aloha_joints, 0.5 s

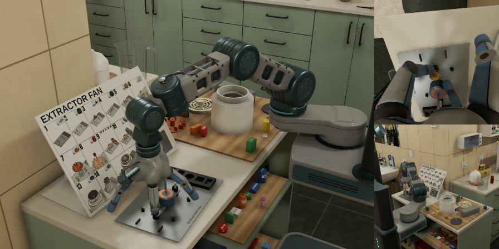R joints -19 -50 52 59 1 71 118, 397 522 55, -1 -3 -100, 65 -76 2, 36, tips 0 -21 157, 108 0 150, 0 34 159, -108 0 150. Torso joints 521. Base. Camera -176 1286 797, 46 -75 -47, -86 -51 -1
[-0.340, -0.866, 0.905, 1.035, 0.013, 1.234, 2.051, 0.22, 0.000, -0.021, 0.157, 0.108, 0.000, 0.150, 0.000, 0.034, 0.159, -0.108, 0.000, 0.150, 0.521, 0.000, 0.000, 0.000]

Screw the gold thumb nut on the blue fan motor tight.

[-0.317, -0.909, 0.897, 1.049, 0.068, 1.219, 1.444, 0.07, 0.000, -0.016, 0.156, 0.108, 0.000, 0.150, 0.000, 0.025, 0.157, -0.108, 0.000, 0.150, 0.521, 0.000, 0.000, 0.000]
